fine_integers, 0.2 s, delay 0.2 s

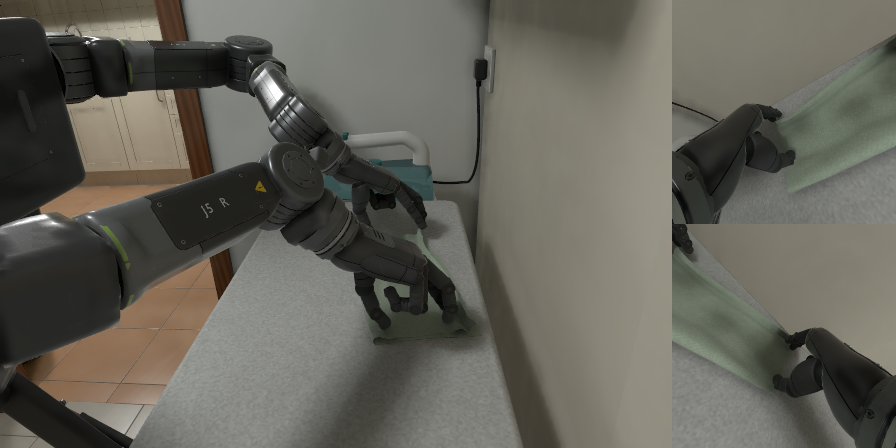R 562 -45 907, 8 1 -100, 97 23 8, 62, tips 15 32 124, 22 110 123, 4 106 128, -10 40 66, -21 39 60. L 535 197 905, 8 3 -100, -97 -22 -9, 69, tips 15 -32 125, 22 -114 121, 4 -116 123, -10 -40 66, -21 -39 60. Camera 575 -519 1254, -15 90 -42, 99 13 -7
56228,-4466,90663,19154,24178,941,6150,1496,3150,12430,2173,10969,12266,435,10631,12759,-984,4008,6581,-2116,3897,5955,53455,19686,90530,-23961,19192,-737,6861,1521,-3171,12466,2176,-11429,12052,397,-11634,12337,-972,-3992,6610,-2148,-3869,5966

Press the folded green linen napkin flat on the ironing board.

56240,-4489,93482,19185,24168,941,6670,1501,3164,12430,2181,11443,11993,434,11177,12558,-990,4062,6526,-2089,3890,5961,53385,19679,93411,-23948,19193,-758,6890,1522,-3147,12471,2167,-11455,12087,401,-11640,12330,-978,-3996,6590,-2108,-3920,5929
